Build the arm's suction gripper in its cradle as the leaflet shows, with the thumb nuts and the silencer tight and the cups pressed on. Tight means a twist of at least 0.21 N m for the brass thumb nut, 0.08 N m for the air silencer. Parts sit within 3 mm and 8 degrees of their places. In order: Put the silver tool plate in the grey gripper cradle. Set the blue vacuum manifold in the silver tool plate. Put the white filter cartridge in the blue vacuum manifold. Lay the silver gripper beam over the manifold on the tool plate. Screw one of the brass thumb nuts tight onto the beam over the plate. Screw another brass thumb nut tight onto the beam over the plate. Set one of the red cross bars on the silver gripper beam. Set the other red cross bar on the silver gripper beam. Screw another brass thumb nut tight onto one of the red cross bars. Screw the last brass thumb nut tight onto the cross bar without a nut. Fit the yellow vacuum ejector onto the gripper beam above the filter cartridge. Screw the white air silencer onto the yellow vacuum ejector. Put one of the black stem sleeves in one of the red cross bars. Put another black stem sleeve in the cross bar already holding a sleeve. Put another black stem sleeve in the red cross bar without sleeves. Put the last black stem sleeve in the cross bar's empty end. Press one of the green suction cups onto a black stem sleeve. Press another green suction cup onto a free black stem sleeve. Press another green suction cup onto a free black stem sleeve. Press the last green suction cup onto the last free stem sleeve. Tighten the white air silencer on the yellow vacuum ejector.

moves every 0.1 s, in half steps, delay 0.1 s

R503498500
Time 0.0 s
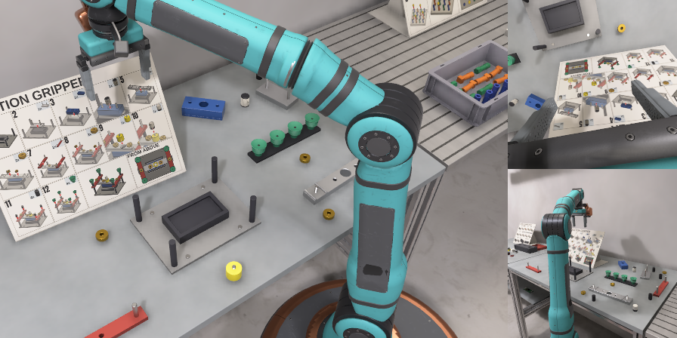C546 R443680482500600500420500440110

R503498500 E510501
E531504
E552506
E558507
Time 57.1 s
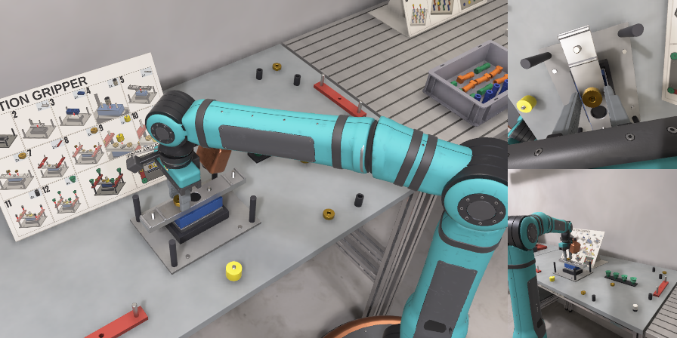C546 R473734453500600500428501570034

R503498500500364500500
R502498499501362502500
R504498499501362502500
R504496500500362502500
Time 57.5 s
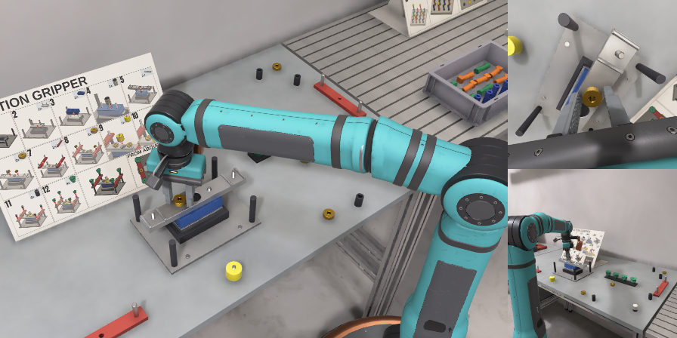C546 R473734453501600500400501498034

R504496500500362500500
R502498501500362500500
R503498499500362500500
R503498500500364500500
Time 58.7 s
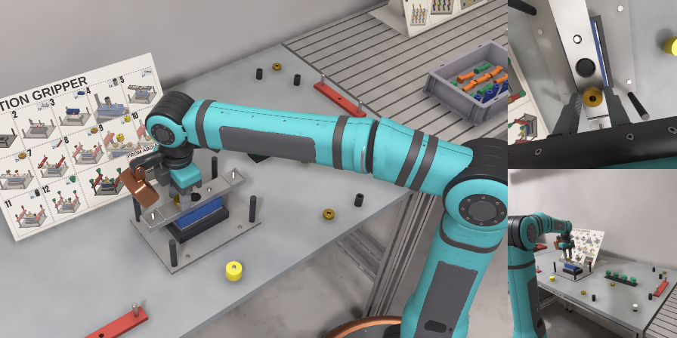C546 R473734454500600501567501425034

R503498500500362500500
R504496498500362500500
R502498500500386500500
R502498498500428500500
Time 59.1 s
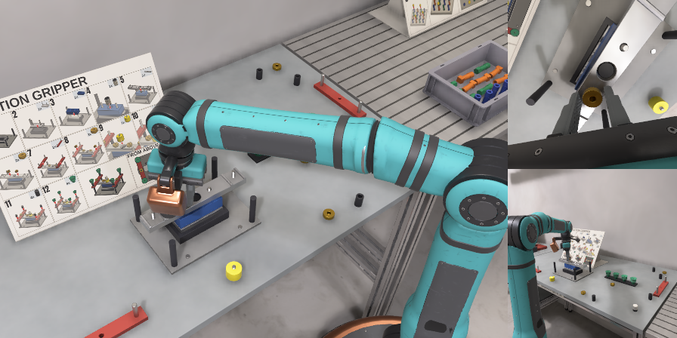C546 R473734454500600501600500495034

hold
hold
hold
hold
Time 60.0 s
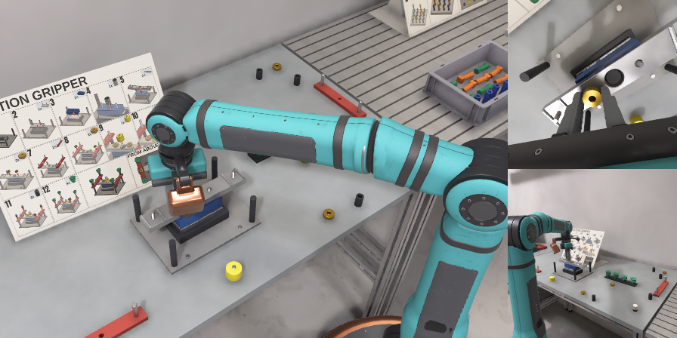C546 R473734453500600500597500526027

R502498501500566500500
R502498500500604500500
R502498500500626500500
R504498500500636500500
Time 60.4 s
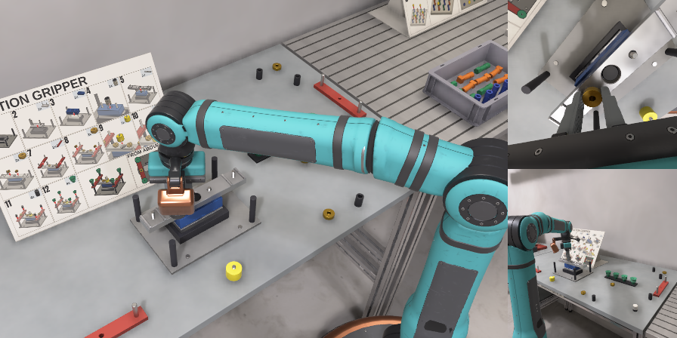C546 R473734453500600500599500488026

R504498499500638500500
R504498500500638500500
R503498500500636500500
R503498500500636500500
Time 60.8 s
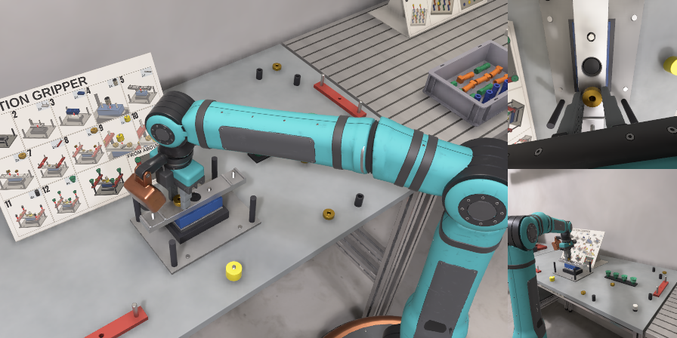C546 R473734453500600501561500421026

R504498500500638500500
R504498500500638500500
R504498501500638500500
R504498500500638500500
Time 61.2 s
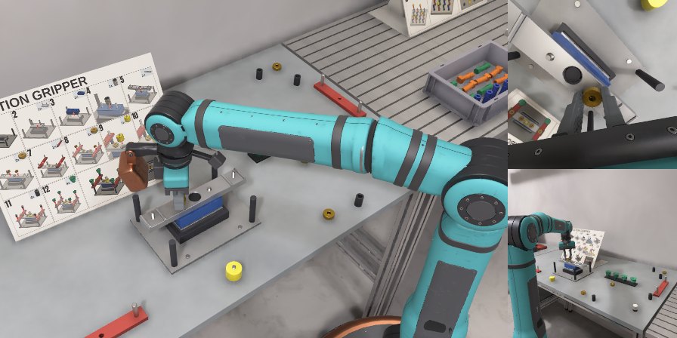C546 R473734453501600500487500401026

R504498499500638500500
R504498498500638500500
R504498499500636500500
R503498500500636500500
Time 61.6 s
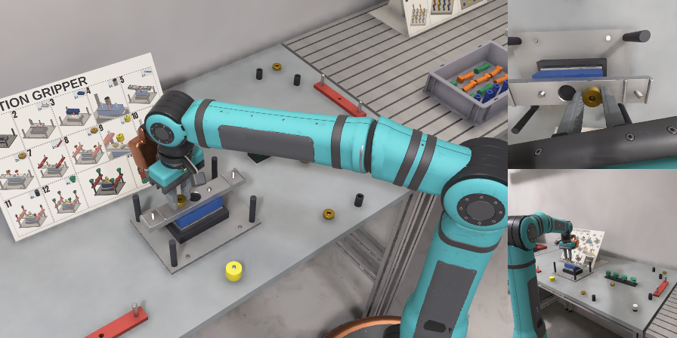C546 R473734453501600500420500440026

R503498499500636500500
R503498499500638500500
R502498498500638500500
R502498500500638500500
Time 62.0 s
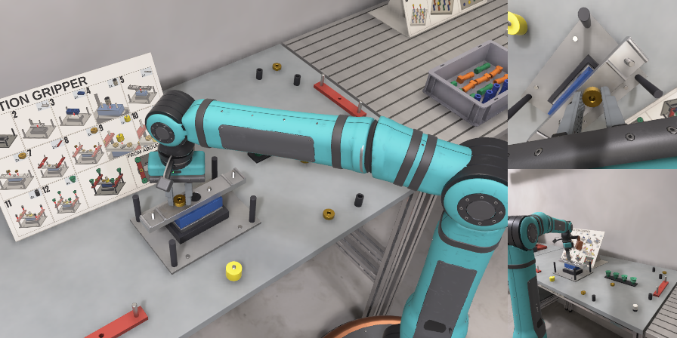C546 R473734453500600499400500504026

R502498500500638500500
R502498499500638500500
R502498499500638500500
R503498500500636500500
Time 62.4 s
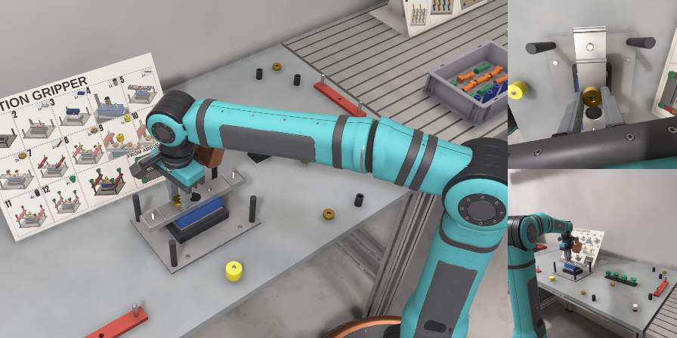C546 R473734453500600499441500581026

R503498499500636500500
R503498499500614500500
R502498500500572500500
hold
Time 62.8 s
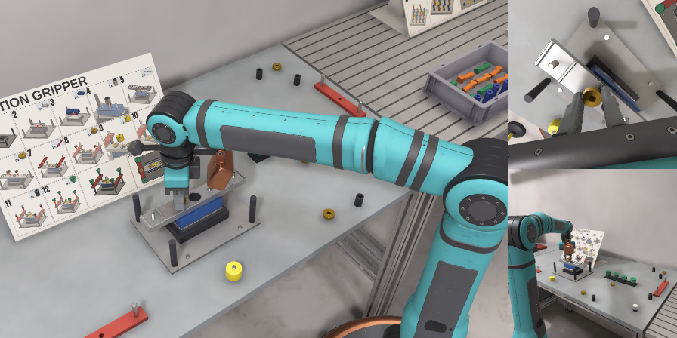C546 R473734453500600500510500600026

hold
hold
hold
R502496500500500500510
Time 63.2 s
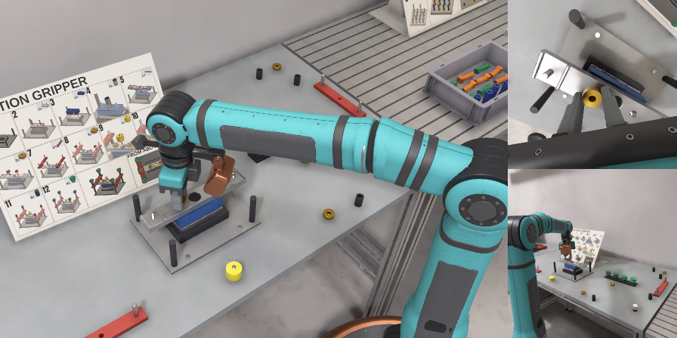C546 R473734453500600500518500598026

R502496500500500500508
hold
hold
R504498499500494500500
R504498499500456500500
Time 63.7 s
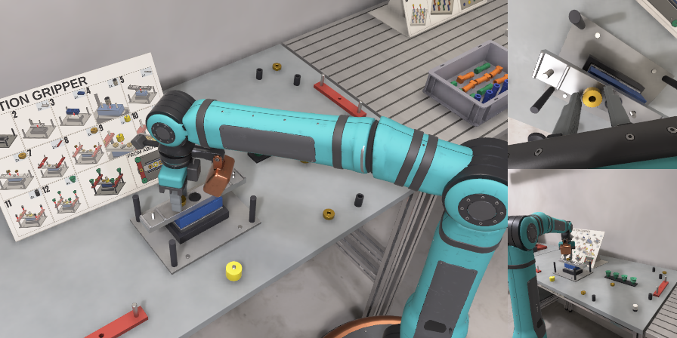C546 R473734453500600500518500598034

R504498499500414500500
R502498500500380500500
R502498500500368500500
R502498498500364500500
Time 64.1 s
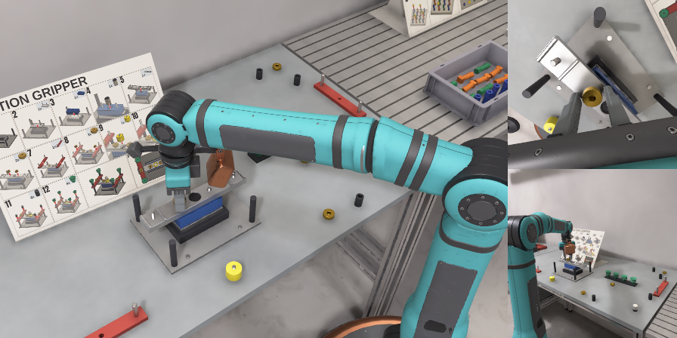C546 R473734453500600499480501598034

R503496499502364501500
R503496499501362503500
R503496500501362501500
R503498501500362500500
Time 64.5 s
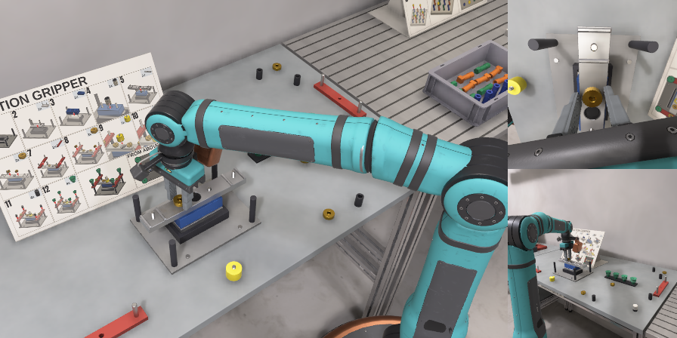C546 R473734453500600500411500546034

R502498499500362500500
R502498500500364500500
R504498498500364502500
R504496499500364502500
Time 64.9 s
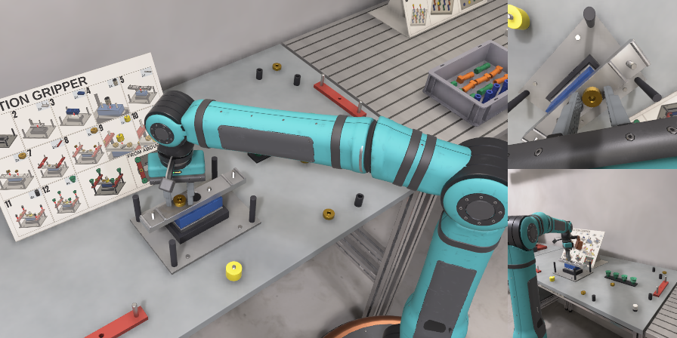C546 R473734453501600500402501478034

R503496499500362500500
R502498501500362500500
R503498500500362500500
R503498501500362500500
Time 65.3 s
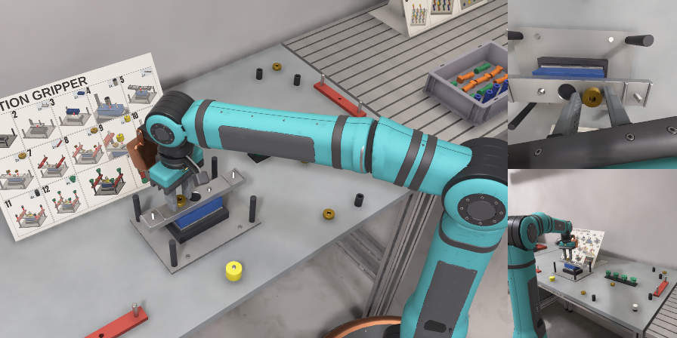C546 R473734453501600500447501415034

R504496499500362500500
R502498500500364500500
R502498500500364500500
R502498500500364500500
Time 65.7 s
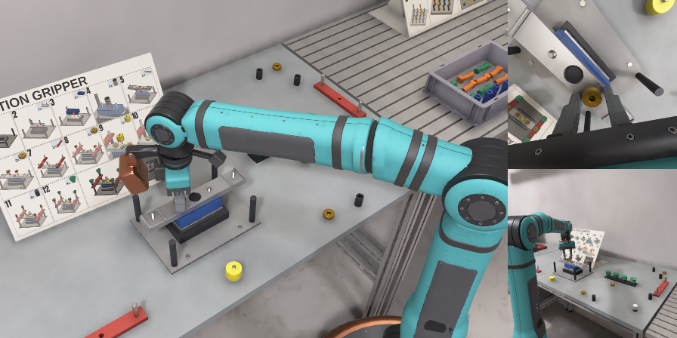C546 R473734453501600501523501403034

R502496501500362500500
R503496500500362500500
R503498500499362499500
R504498500499362498500
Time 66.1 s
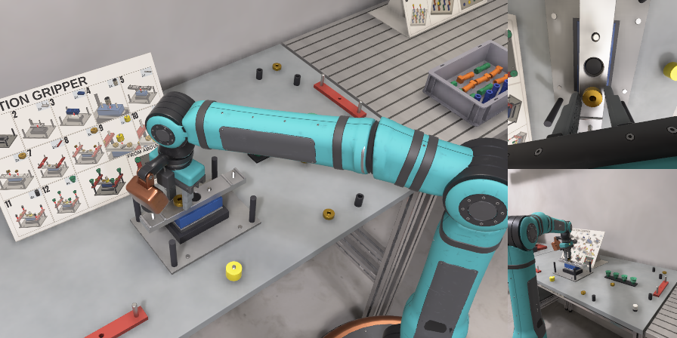C546 R473734453500600501586501448034

R502498499500370500500
R502498500500408500500
R502496498500450500500
hold
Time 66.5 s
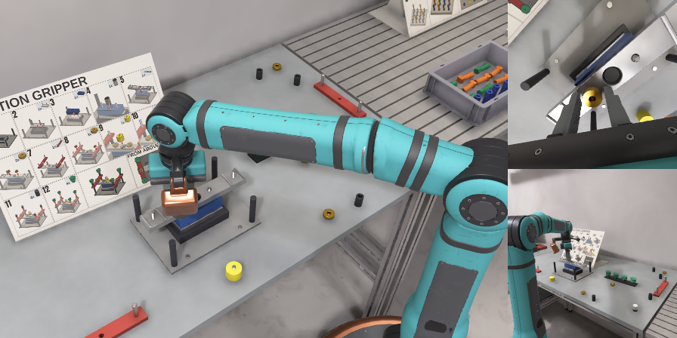C546 R473734453500600501597500522034

hold
hold
R502498501500500500481
hold
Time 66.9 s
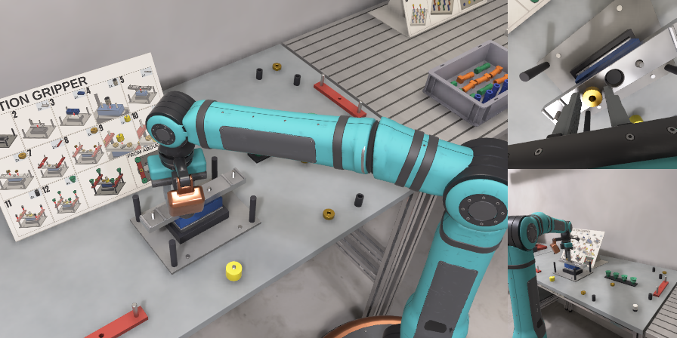C546 R473734453500600501596500526034

hold
hold
R504498501500508500500
R504498501500544500500
R504498501500586500500
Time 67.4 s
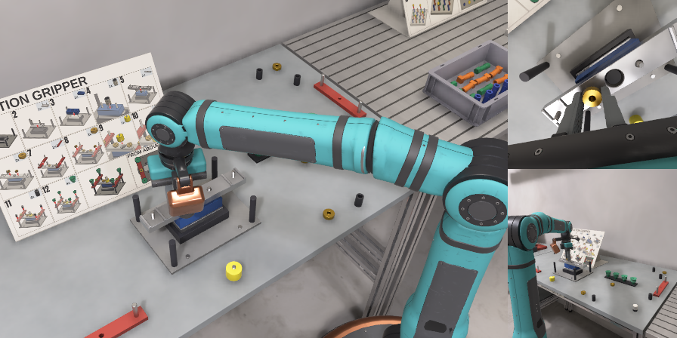C546 R473734453500600500597500524027

R504498501500620500500
R504498500500634500500
R504498500500638500500
R504498501500638500500
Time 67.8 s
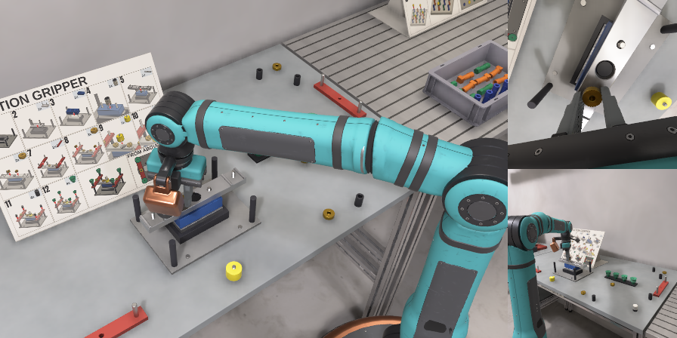C546 R473734453500600500592500460027

R504498500500638500500
R503498500500638500500
R503498500500638500500
R504498500500640500500
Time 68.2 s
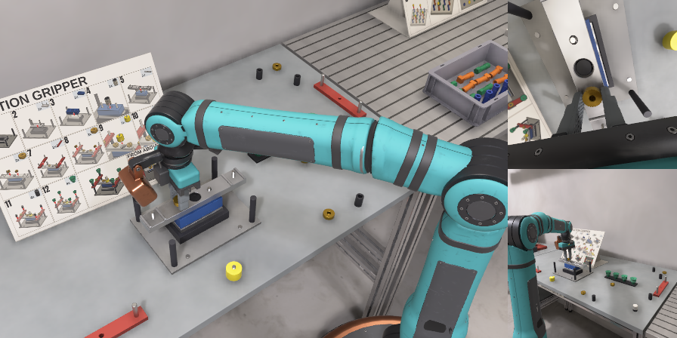C546 R473734453501600500546500411027

R504498499500638500500
R504498500500638500500
R504498499500638500500
R504498499500638500500
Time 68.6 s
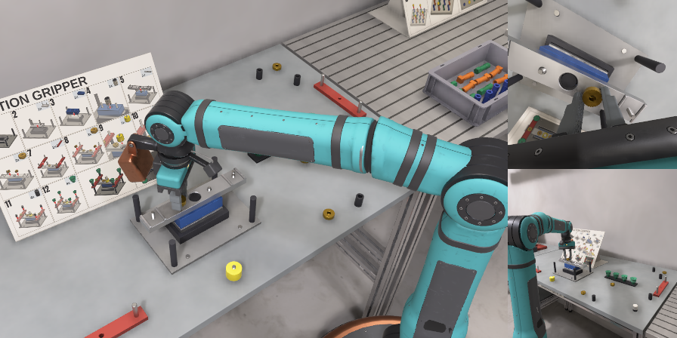C546 R473734453501600500468500405027

R504498500500638500500
R504498499500636500500
R504498498500636500500
R503498499500638500500
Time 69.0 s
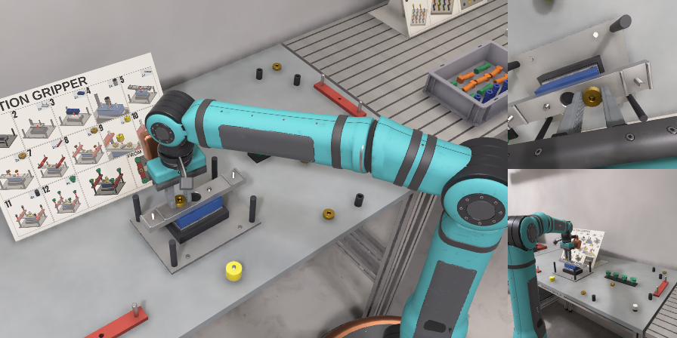C546 R473734454500600499406500466027

R502498499500638500500
R502498498500638500500
R502498500500636500500
R502498499500638500500
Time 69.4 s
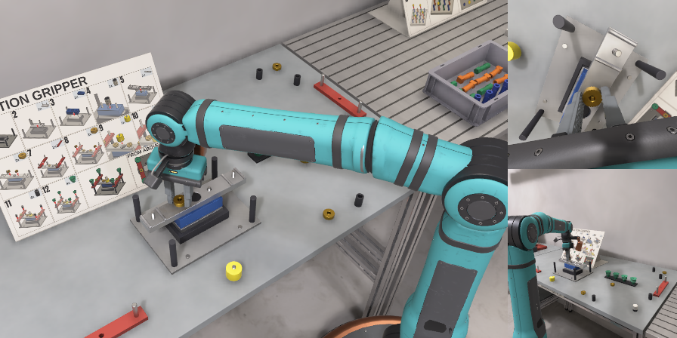C546 R473734454500600499406500534027

R502498499500638500500
R501498499500638500500
R503498500500636500500
R503498499500630500500
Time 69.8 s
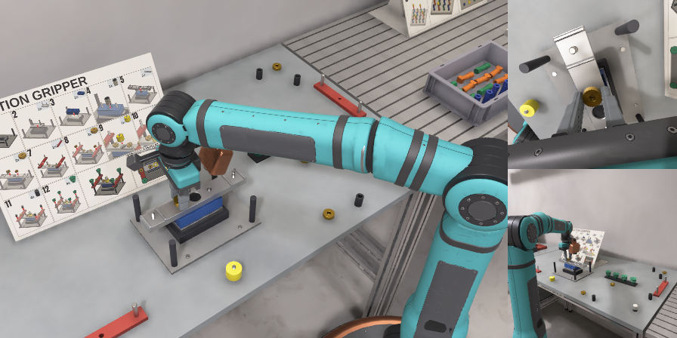C546 R473734453500600500467500595027

R502498499500594500500
hold
R502498500
hold
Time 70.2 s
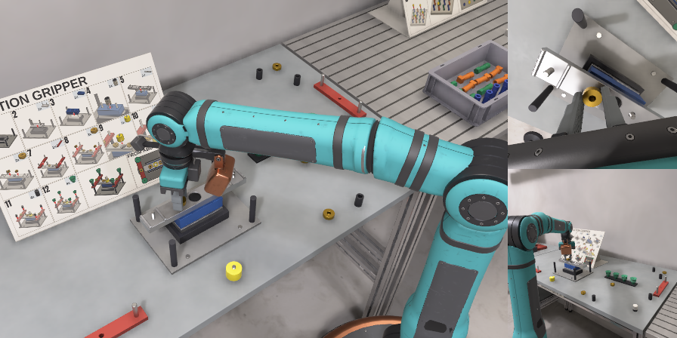C546 R473734453500600500517500599027

hold
hold
R502498500500500500510
R502498500500500500507
hold
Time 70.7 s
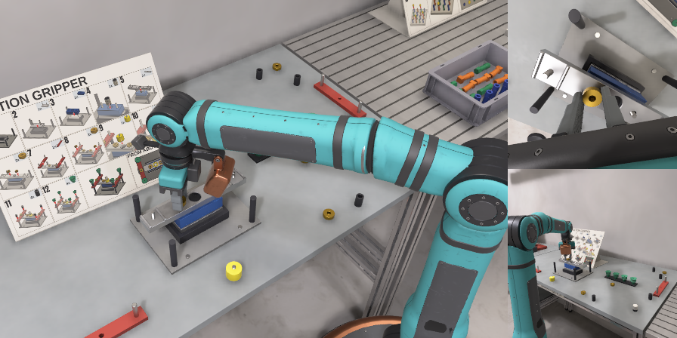C546 R473734453500600500518500598030

hold
R504498499500476500500
R502498500500434500500
R502498500500396500500
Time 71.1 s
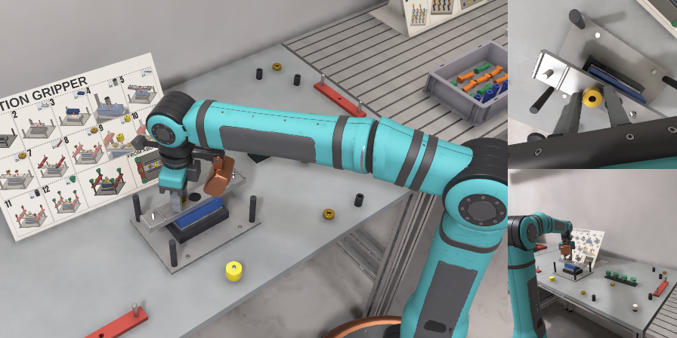C546 R473734453500600500511500599034

R502496500500374500500
R504496498500366500500
R502496499500362500500
R503498499500362500500
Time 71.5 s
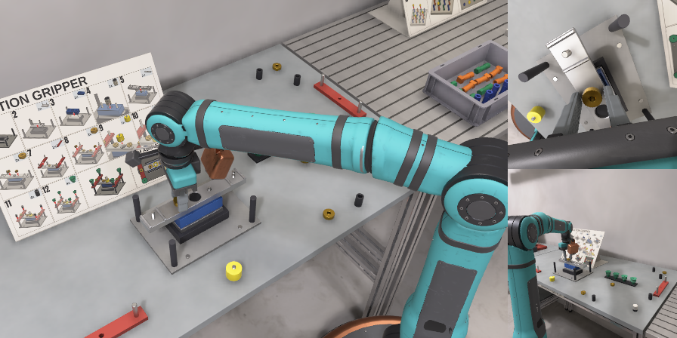C546 R473734453500600499453501588034

R503498500502362501500
R503498500501362502500
R504496498501362502500
R502496499500364500500
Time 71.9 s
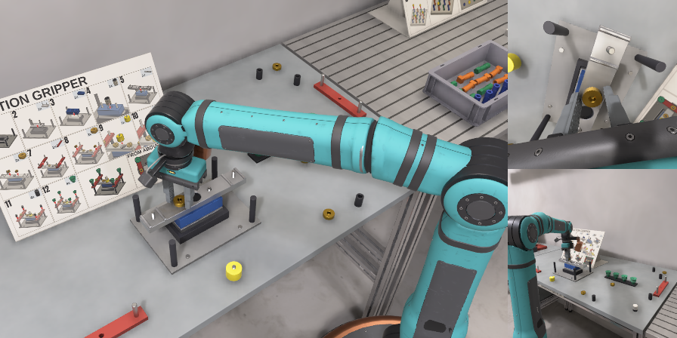C546 R473734453500600500404501527034

R502498500500364500500
R502498500500364500500
R504498499500362500500
R504496500500362500500
